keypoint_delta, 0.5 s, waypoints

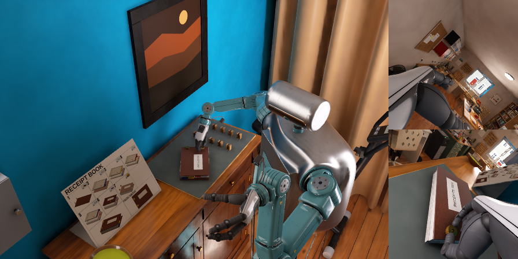R 1 1295 1597, 0 100 1, -53 1 -85, 7, tips 17 31 107, 18 61 107, 6 44 67. L 17 728 637, -99 0 -11, -11 0 99, 96, tips 15 12 123, 21 -106 124, 4 -106 125. Base. Camera 1339, -2 59 81, 100 3 0

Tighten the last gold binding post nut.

R504501501505501476493500522t501507497i501493497m500501496 L500500499 B500500500
